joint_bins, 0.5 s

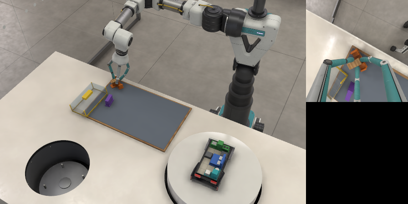R joints 90 104 -84 104 -102 89 99, 350 -621 48, 3 -22 -97, 15 97 -21, 23, tips 0 -17 200, 15 9 199, -16 10 199. Torso joints 297. Base. Camera 1506 116 1374, -61 -28 -75, -39 92 -3

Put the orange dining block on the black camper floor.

130 128 137 128 130 138 126 12 128 128 128 128 128 128 127 128 128 128 128 128 128
